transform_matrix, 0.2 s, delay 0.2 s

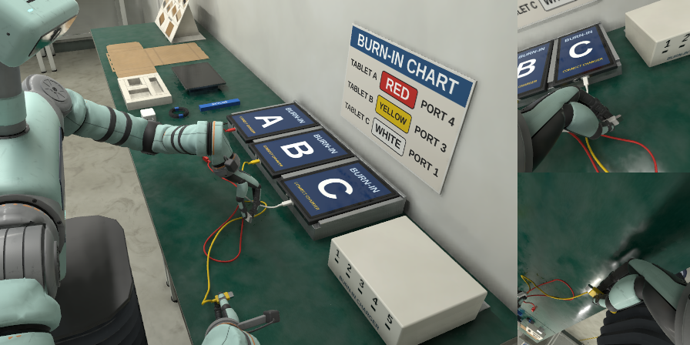R 350 -177 56, 14 99 0, 0 0 -100, 2, tips 11 32 104, 15 47 105, 2 47 105. L 473 21 77, -18 -46 -87, -91 -25 32, 2, tips 11 -33 104, 18 -46 105, 6 -49 106. Base. Camera 226 -683 720, 30 76 -58, 93 -36 0
right matrix: 0.991 -0.001 0.136 0.350 -0.136 -0.003 0.991 -0.177 -0.001 -1.000 -0.003 0.056; gripper: 0.002; thumb: 0.011 0.032 0.104; index: 0.015 0.047 0.105; middle: 0.002 0.047 0.105
left matrix: 0.367 -0.912 -0.183 0.473 -0.854 -0.252 -0.455 0.021 0.369 0.323 -0.871 0.077; gripper: 0.002; thumb: 0.011 -0.033 0.104; index: 0.018 -0.046 0.105; middle: 0.006 -0.049 0.106
base: 0.000 0.000 0.000

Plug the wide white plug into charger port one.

right gripper: 0.000; thumb: 0.013 0.056 0.094; index: 0.017 0.029 0.097; middle: 0.004 0.039 0.101
left matrix: 0.575 -0.794 -0.199 0.489 -0.705 -0.356 -0.614 -0.014 0.416 0.493 -0.764 0.081; gripper: 0.000; thumb: 0.018 -0.066 0.085; index: 0.016 -0.024 0.093; middle: 0.004 -0.034 0.099
